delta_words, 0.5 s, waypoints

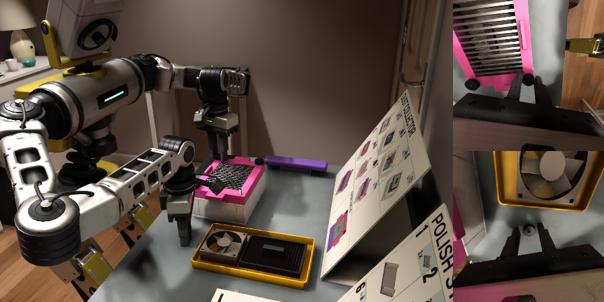R -122 536 707, -1 100 0, -1 0 -100, 36. L -45 454 944, 0 100 0, -77 0 64, 25. Base. Camera 1351, -2 43 90, 100 6 0

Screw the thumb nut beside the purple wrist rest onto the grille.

L cw 5 close 6 B500500500
